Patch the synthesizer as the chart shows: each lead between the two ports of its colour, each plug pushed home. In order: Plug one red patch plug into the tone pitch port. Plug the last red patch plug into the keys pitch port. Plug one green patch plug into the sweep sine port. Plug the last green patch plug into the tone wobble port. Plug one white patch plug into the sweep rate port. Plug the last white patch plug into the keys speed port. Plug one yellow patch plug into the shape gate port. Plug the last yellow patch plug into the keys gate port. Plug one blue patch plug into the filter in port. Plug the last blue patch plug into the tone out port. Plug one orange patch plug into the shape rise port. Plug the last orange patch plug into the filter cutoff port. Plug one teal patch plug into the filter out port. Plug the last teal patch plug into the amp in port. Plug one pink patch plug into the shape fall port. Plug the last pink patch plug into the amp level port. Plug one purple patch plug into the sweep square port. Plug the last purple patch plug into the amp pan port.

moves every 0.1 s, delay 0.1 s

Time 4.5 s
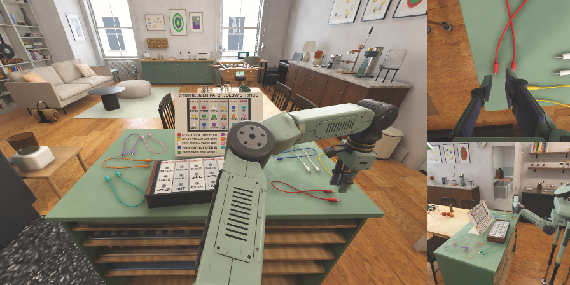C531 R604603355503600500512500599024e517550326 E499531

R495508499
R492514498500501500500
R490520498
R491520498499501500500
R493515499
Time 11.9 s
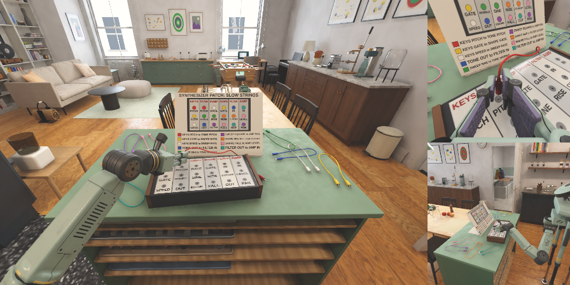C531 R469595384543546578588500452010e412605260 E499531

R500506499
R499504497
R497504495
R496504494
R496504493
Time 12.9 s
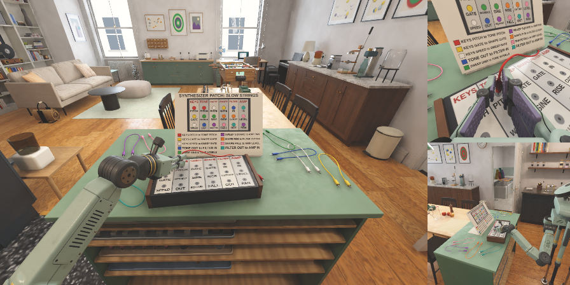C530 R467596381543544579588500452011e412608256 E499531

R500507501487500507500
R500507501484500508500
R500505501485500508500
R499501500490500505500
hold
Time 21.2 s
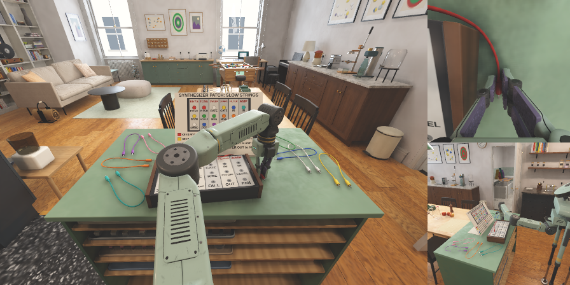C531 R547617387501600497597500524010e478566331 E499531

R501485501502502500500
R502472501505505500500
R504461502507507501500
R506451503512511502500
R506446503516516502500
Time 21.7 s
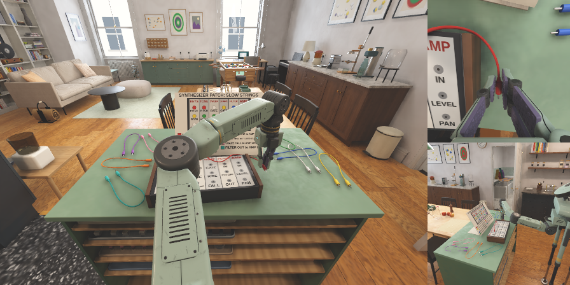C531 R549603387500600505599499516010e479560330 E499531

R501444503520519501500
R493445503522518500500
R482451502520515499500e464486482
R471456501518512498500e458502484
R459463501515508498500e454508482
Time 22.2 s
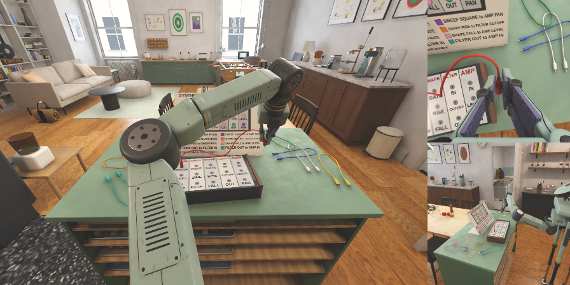C530 R545575389506592540599500486010e469547322 E499531

R450468500513504498500
R446474499510501498500
R445481498509499498500
R443487499509498498500
R440491498510497498500
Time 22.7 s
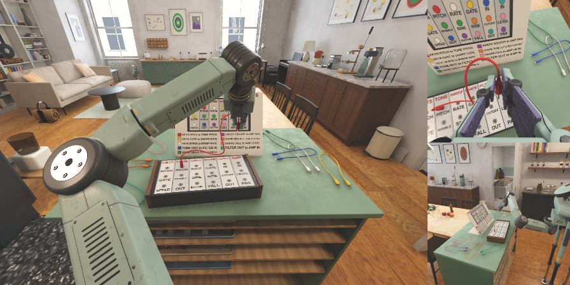C531 R517560388512580559598500481010e445549309 E499531

R440497498510497499500e460523467
R441503499510497499500
R442509500510496499500
R441514500511496498500
R444520500512496498500
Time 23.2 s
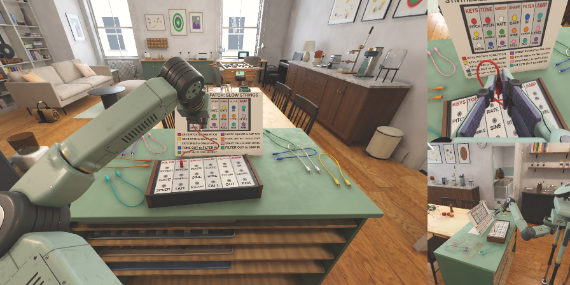C531 R486561388510567574599500487010e423562291 E499531

R447526500512497499500
R453532499512497500500
R459536498510497499500
R469539496508498499500
R476541494506498500500
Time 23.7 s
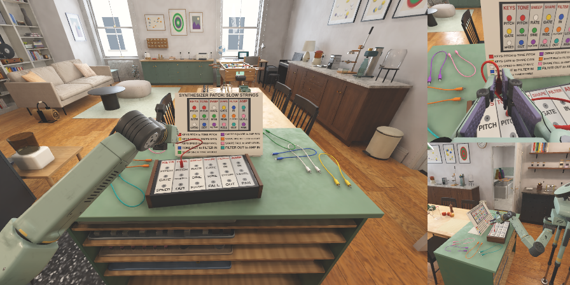C531 R460577387507550586600500492010e412586271 E499531

R486536494504499500500
R492529494
R496520495501500500500
R498513497
hold
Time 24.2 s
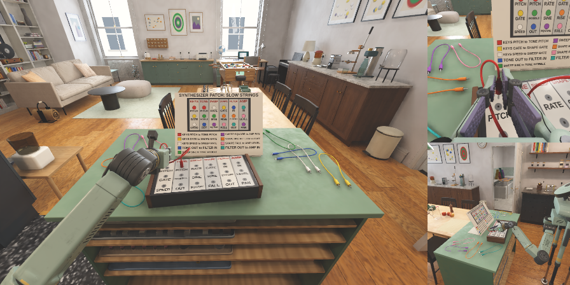C531 R455592384506545589600500493010e411604259 E499531

R500502500
hold
R500500500
R500500499
R500503496
R499507494
R499508495
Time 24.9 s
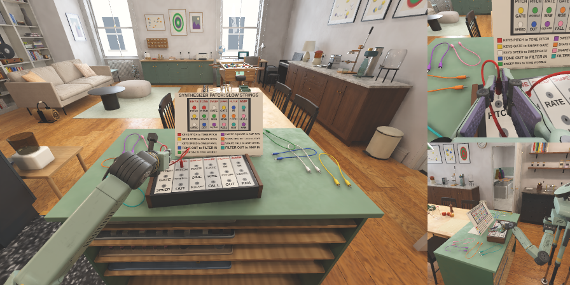C531 R455594384506545589600500493010e412606258 E499531

R500507498
R500507499
R500506499
R500505497
R499504494
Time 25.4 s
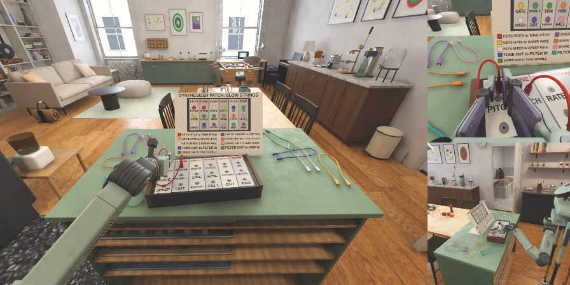C530 R454597382506544590600500493010e412609256 E499531

R499504493
R499504492
R499504493
R499504495
R499504498
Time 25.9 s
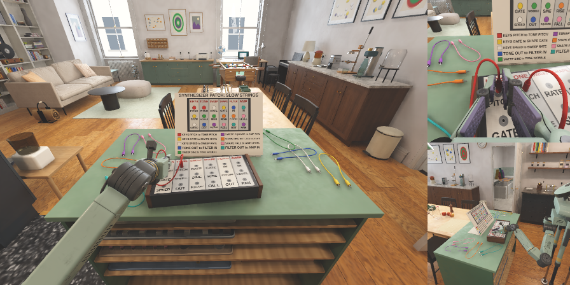C530 R454597380506544590600500493011e412610253 E499531

R499504499497500500500
R499504500491500500500
R499503501484499501500
R500502502481499502500
R500501502482500502500
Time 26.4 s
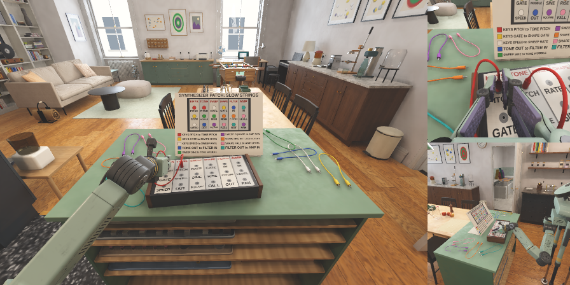C530 R454598380506553585600499493011e411604257 E499531

R500501500489500501500
hold
hold
R499505499
R499508499
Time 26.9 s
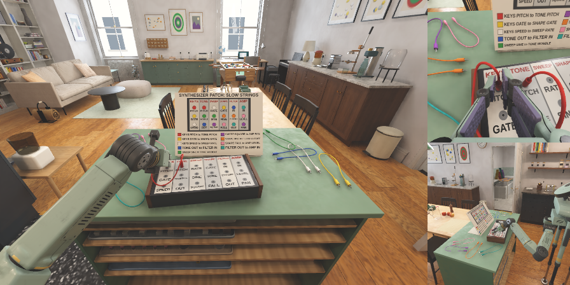C531 R454597380505566575600500493010e410594263 E499531

R499510499
R500511499
R500509499
hold
R500506500
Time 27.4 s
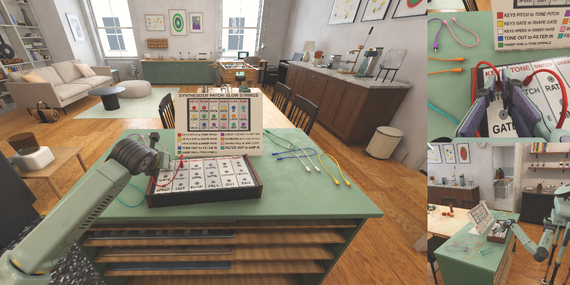C530 R454599380505565576600500493010e410596262 E499531

R500502500
R500501500
hold
hold
R500501499499500500514
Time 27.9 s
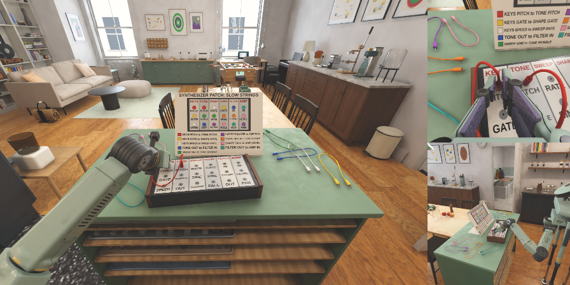C531 R454598380505566575600500493010e410595262 E499531

R500501499499500500513
hold
hold
hold
hold
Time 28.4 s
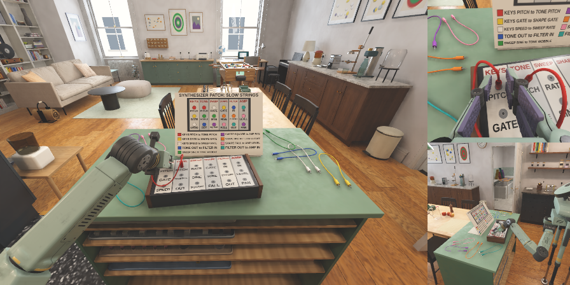C531 R454599380505567574600500493025e410595262 E499531

R500498499
R499495496
R499488491499500500500
R499480485498500500500
R499470481496500501500
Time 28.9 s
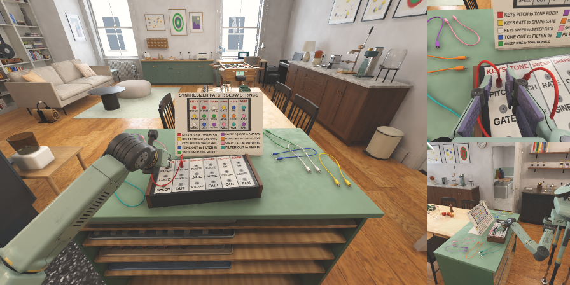C531 R454595377505567574600500493024e410593261 E499531

R499461478494500501500
R499455481494500500500
R500453488495500500500
R500455499499500500500
R501464511503500500500
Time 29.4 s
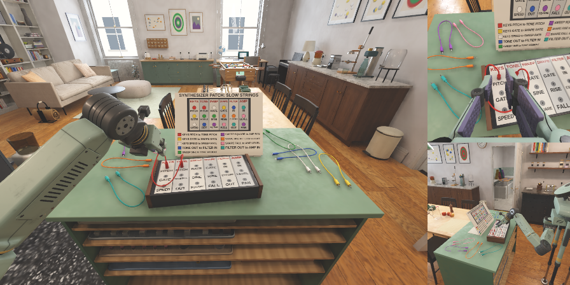C531 R454573368504573568600500494024e409577261 E499531

R501478520505500499500
R502493524506500499500
R501503522505500500500
R501508516503500500500
R500508509502500500500
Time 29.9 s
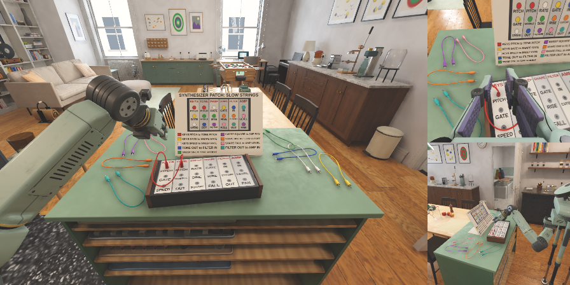C531 R454567378505568573600500493024e411572267 E499531

hold
hold
R500500500
hold
hold
B501497500
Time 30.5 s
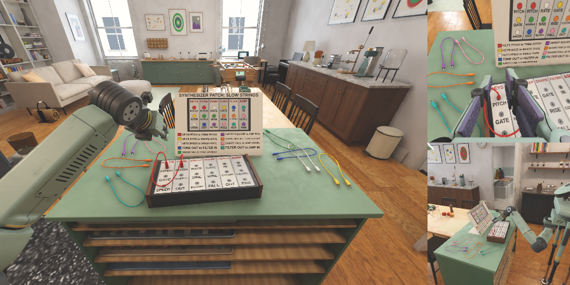C531 R454568380505567574600500493024e411574268 E499531

B503493500
B505490500
B507487500
B508484500
B510480500
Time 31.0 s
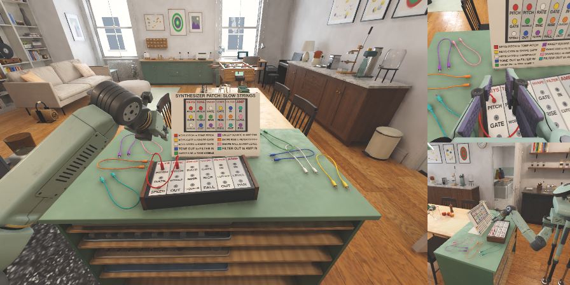C531 R454568380505567574600500493024e410574268 E499531

B511477499
B513474499
B514471500
B515469500
B516466500
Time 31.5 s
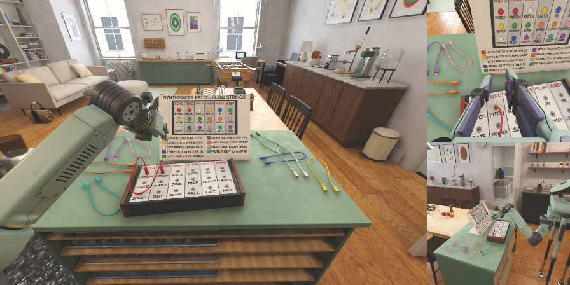C531 R454568380505567574600500493024e410574267 E499531

B517465499
B519462499
B520460499
B520459500
B520458500
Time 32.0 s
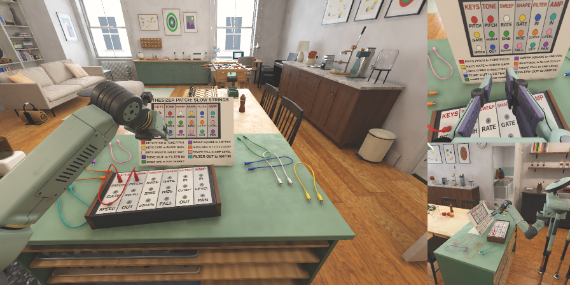C531 R454568380505567574600500493024e409574267 E499531

B522456500
B522456499
B522455499
B522453499
B523453500
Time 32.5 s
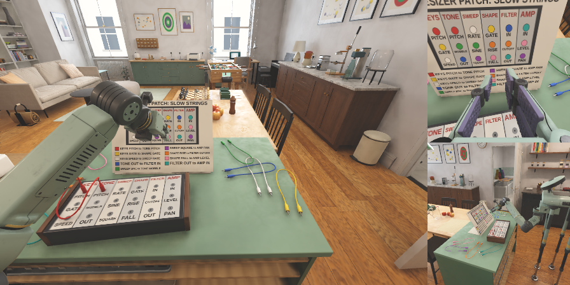C531 R454568380505567574600500493024e409574267 E499531

B522454500
B522455499
B522456499
B522457499
B521458500
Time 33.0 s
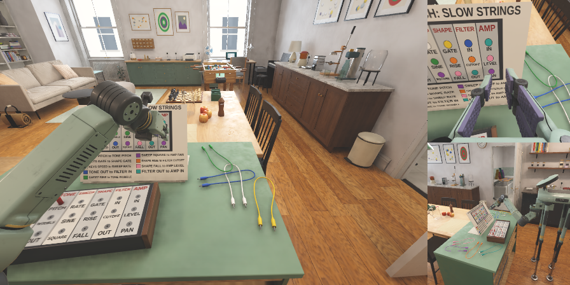C531 R454568380505567574600500493024e409574267 E499531

B520459500
B519460500
B518461499
B517464499
B516467500
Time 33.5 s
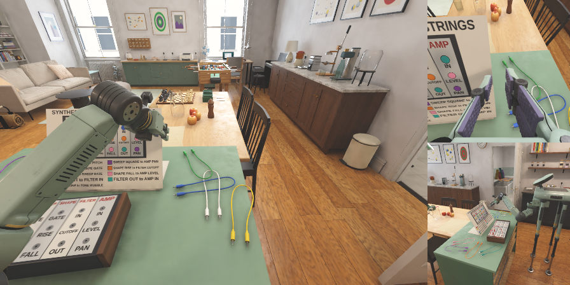C531 R454568380505567574600500493024e409574267 E499531

B515470500
B514472500
B513474499
B512477499
B510479500
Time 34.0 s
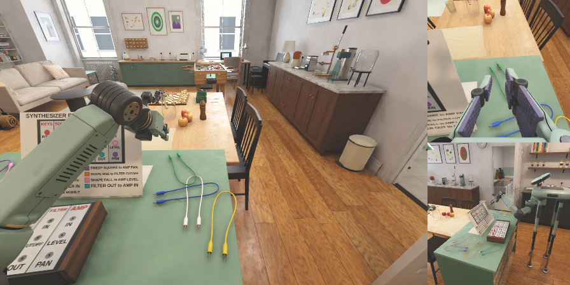C531 R454568380505567574600500493024e410574268 E499531

B508482500
B506487500
B505490500
B504493500
hold
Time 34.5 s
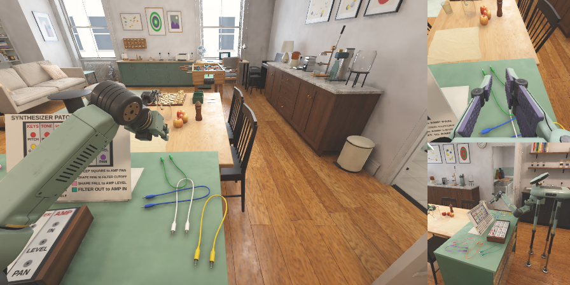C531 R454568380505567574600500494024e411574268 E499531

hold
hold
hold
hold
R502504502498503500500
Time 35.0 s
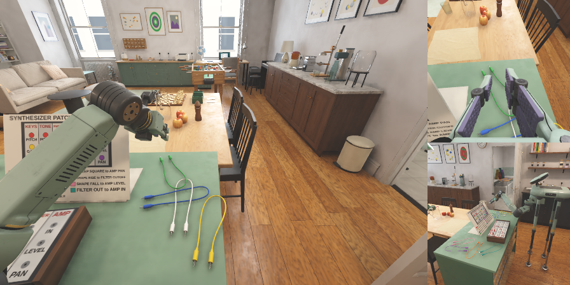C531 R454568380505567574600500493024e411574268 E499531

R504509504495507501500
R507517507490513502500
R510523510486518503500
R514528512484523505500
R516532513482527507500
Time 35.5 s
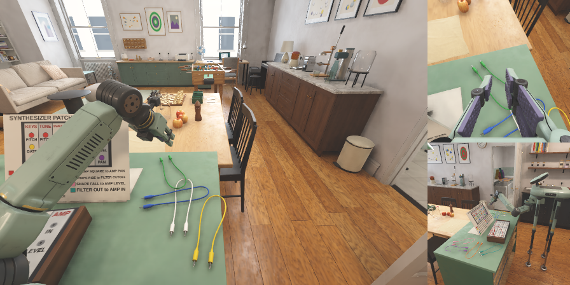C531 R458576383517578560596501471024e413574275 E499531

R517532514482528509500
R517531514484529510500
R515529513486529512500
R512527514488531513500
R507523516491531512500
